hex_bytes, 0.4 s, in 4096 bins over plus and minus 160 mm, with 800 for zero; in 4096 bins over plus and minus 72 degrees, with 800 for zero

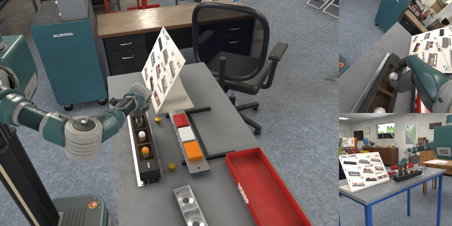R -173 761 932, 0 100 0, -21 1 98, 18, tips 16 31 123, 24 64 125, 7 65 124, -10 40 59, -21 40 54. Base. Camera 828, -3 62 79, 100 5 0

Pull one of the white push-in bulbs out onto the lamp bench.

7FC80171C800800800F728008008008008008008008008007FD8057EE7FB80C7E3800800800
